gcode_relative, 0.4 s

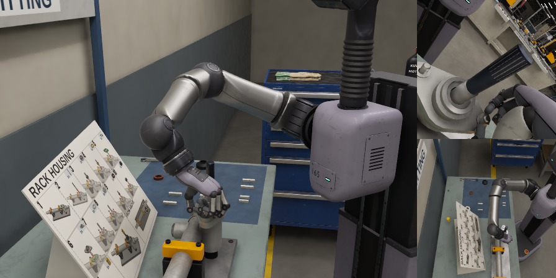R 443 29 136, 0 0 -100, -70 72 0, 11, tips 15 23 90, 15 56 92, 5 37 62, -9 34 55. Base. Camera 782 759 572, -41 -86 -31, -90 43 -1

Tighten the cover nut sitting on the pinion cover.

G91 G1 X-2.5 Y0.3 Z0.7 A-0.2 B0.2 C34.7 S10.6
